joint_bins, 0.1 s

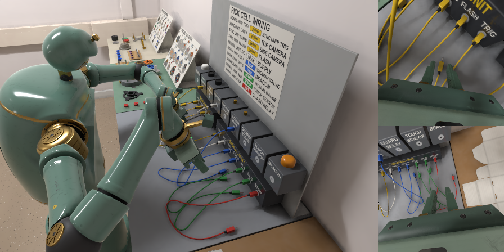R joints 118 84 -73 126 128 -114 79, 455 -379 257, 50 0 -87, 0 -100 0, 22. L joints 91 28 -87 111 97 -129 156, 538 136 43, 43 26 -87, 51 -86 0, 29. Torso joints 228. Camera 281 -844 742, 23 78 -58, 96 -29 0

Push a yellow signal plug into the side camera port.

128 128 128 128 128 128 128 50 124 127 128 126 122 131 124 67 128
